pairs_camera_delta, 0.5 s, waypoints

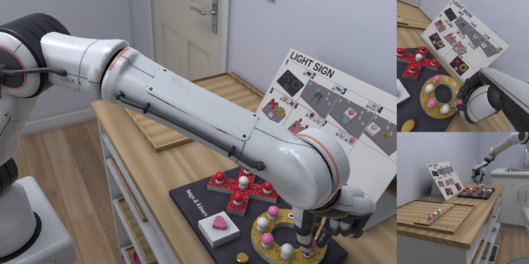R 213 202 713, 0 84 54, 70 -38 60, 11, tips 21 50 176, 34 84 177, 9 81 178, -14 61 79, -31 60 72. Base. Camera 639, 0 -84 -54

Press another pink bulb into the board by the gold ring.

position x=-1 y=+3 z=+4 grip=-11 thumb thumb_x=+0 thumb_y=+19 thumb_z=-7 index index_x=-2 index_y=-10 index_z=-3 middle middle_x=-1 middle_y=-10 middle_z=-5 ring ring_x=-1 ring_y=+0 ring_z=+0 little little_x=+1 little_y=+0 little_z=+0 | base forward=+0 left=+0 turn_left=+0.0
